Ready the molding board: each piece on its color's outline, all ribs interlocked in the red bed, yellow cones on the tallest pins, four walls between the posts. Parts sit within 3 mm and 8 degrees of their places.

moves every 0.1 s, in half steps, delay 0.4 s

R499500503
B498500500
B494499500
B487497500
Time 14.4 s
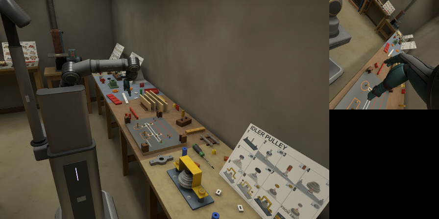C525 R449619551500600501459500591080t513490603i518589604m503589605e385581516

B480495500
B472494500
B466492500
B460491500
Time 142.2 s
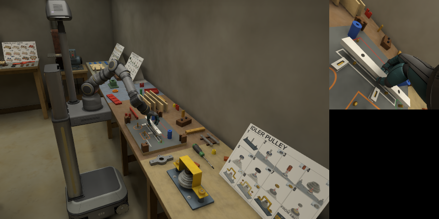C525 R484677558502600499590499543015t512525604i517553605m503553606e423595603

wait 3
R498500501t501510497i500493498
hold
R499500503
hold
hold
R498506501502500499500
R497514502502502496500
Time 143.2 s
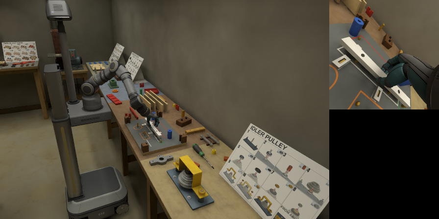C525 R484680558502600499590499543015t512525604i517553605m503553605e424597603

R497520502
R498520501
R500520500
R500518500
R500518500
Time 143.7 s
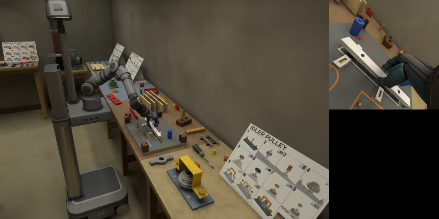C525 R484681558503600500590497543015t512525604i517552605m503553605e424597603

R498516501
hold
hold
R501502502
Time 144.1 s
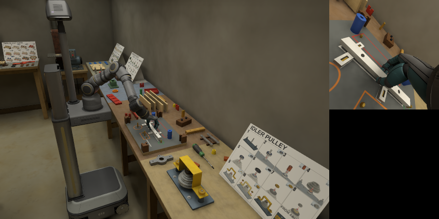C525 R484684558503600500591497542015t512525604i517552605m503553605e425598602

hold
hold
hold
Rt501508498i500496499m500497499
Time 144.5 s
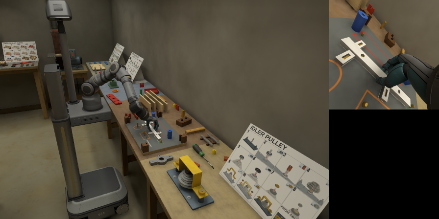C525 R483686558504600500591497542015t512525604i517552605m503553605e425599602

Rt500503500i500499500m500499500
Rt500499500i500501500m500501500
Rt500499500i500501500m500501500
Rt500498500i500502500m500502500
Rt500498500i500503500m500503500
Rt500494500i500506500m500507500
Rt501492500i500509500m500509500
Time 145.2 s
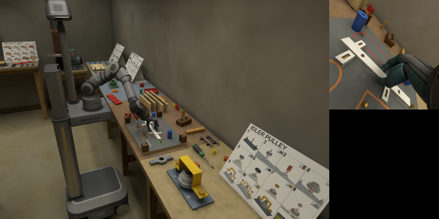C525 R484686559504600500591497542018t512523605i517553605m503554606e425599602

hold
Rt501496500
hold
hold
R500498500
